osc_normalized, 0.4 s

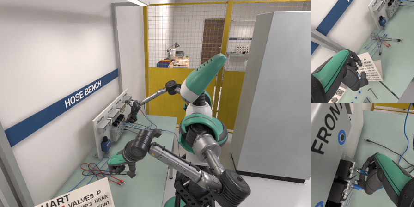R 605 -340 96, 53 40 -75, -5 -86 -50, 0, tips 17 36 105, 19 56 108, 7 45 63, -10 43 56, -22 42 51. L 290 483 380, 0 0 -100, -91 42 0, 10, tips 17 -29 107, 18 -65 108, 6 -44 74, -10 -40 66, -21 -39 60. Base. Camera 77 950 886, 18 -90 -40, -98 -20 -1

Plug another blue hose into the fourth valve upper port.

[0.009, -0.026, 0.032, 0.000, 0.000, 0.000, 1.00, 0.000, 0.000, 0.000, 0.000, 0.000, 0.000, 0.000, 0.000, 0.000, 0.000, 0.000, 0.000, 0.000, 0.000, 0.000, 0.000, 0.000, 0.000, 0.000, 0.000, 0.000, 0.80, 0.000, 0.000, 0.000, 0.000, 0.000, 0.000, 0.000, 0.000, 0.000, 0.000, 0.000, 0.000, 0.000, 0.000, 0.000, 0.000, 0.000, 0.000]
